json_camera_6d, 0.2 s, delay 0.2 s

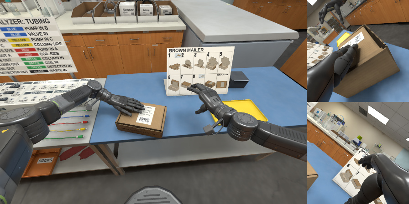R 188 -8 579, -26 5 97, -28 -96 -3, 96, tips 15 -12 123, 21 106 124, 4 106 126, -13 107 122, -28 104 102. L -151 70 711, 29 68 67, -94 8 33, 33, tips 55 -104 75, 27 -146 94, 4 -157 97, -18 -148 94, -40 -123 85. Base. Head -3 46. Camera 1399, 0 -67 -74
{"right": {"position": [0.188, -0.008, 0.579], "rotation": [-0.924, 0.279, -0.261, -0.282, -0.959, -0.027], "gripper": 0.096, "thumb": [0.015, -0.012, 0.123], "index": [0.021, 0.106, 0.124], "middle": [0.004, 0.106, 0.126], "ring": [-0.013, 0.107, 0.122], "little": [-0.028, 0.104, 0.102]}, "left": {"position": [-0.151, 0.070, 0.711], "rotation": [-0.168, 0.729, -0.664, -0.941, 0.082, 0.327], "gripper": 0.033, "thumb": [0.055, -0.104, 0.075], "index": [0.027, -0.146, 0.094], "middle": [0.004, -0.157, 0.097], "ring": [-0.018, -0.148, 0.094], "little": [-0.040, -0.123, 0.085]}, "base": [0.000, 0.000, 0.000], "head": [-0.050, 0.801]}

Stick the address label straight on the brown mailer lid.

{"right": {"position": [0.188, -0.008, 0.580], "rotation": [-0.924, 0.278, -0.261, -0.281, -0.959, -0.026], "gripper": 0.096, "thumb": [0.016, -0.012, 0.124], "index": [0.021, 0.106, 0.124], "middle": [0.004, 0.106, 0.126], "ring": [-0.013, 0.107, 0.122], "little": [-0.029, 0.105, 0.102]}, "left": {"position": [-0.151, 0.074, 0.716], "rotation": [-0.168, 0.724, -0.669, -0.948, 0.066, 0.310], "gripper": 0.017, "thumb": [0.055, -0.103, 0.075], "index": [0.027, -0.144, 0.096], "middle": [0.004, -0.153, 0.102], "ring": [-0.018, -0.143, 0.100], "little": [-0.040, -0.123, 0.085]}, "base": [0.000, 0.000, -0.001], "head": [-0.052, 0.800]}
